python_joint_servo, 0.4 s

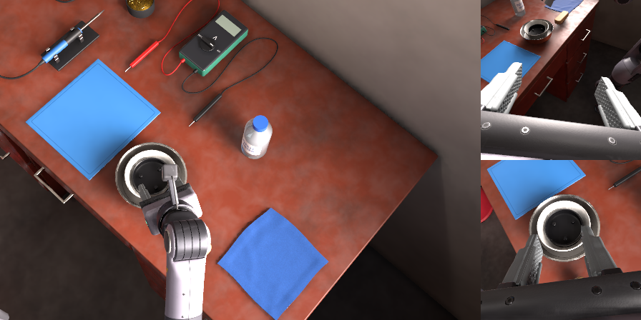R joints -9 24 32 132 -127 91 -19, 386 -367 146, 66 24 -71, 35 -94 1, 51. L joints 44 29 -26 98 -76 90 -66, 425 88 255, -18 -87 -46, -92 31 -22, 94. Torso joints 380. Camera 40 -419 1238, 34 -9 -94, -6 -100 7
right.servo_j([-0.149, 0.424, 0.550, 2.310, -2.223, 1.581, -0.340])
right.gripper.move(0.051)
left.servo_j([0.769, 0.509, -0.451, 1.709, -1.320, 1.567, -1.146])
left.gripper.move(0.094)
torso.move(0.380)

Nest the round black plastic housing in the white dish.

right.servo_j([-0.172, 0.446, 0.643, 2.364, -2.142, 1.642, -0.319])
right.gripper.move(0.094)
